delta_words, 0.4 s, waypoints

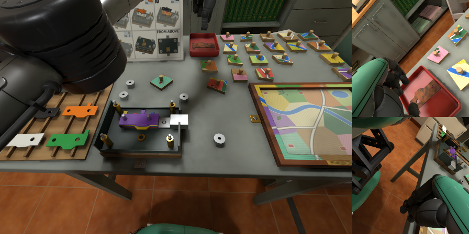R 275 255 36, 0 100 -1, -100 0 8, 0, tips 15 59 118, 24 48 125, 5 40 120, -10 42 60, -21 41 54. L 95 225 543, 0 100 1, -28 1 -96, 21, tips 16 -21 106, 17 -72 108, 6 -44 75, -10 -40 66, -22 -39 60. Base. Head 6 34. Camera 1106, -3 81 59, 100 4 0

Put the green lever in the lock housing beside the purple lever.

R right 0t501496502i498496498m501505503r500500500l500500500 L left 39 up 35 near 109 ccw 2 open 3t500503500i500497500m500500500r500500500l500500500 B500500500
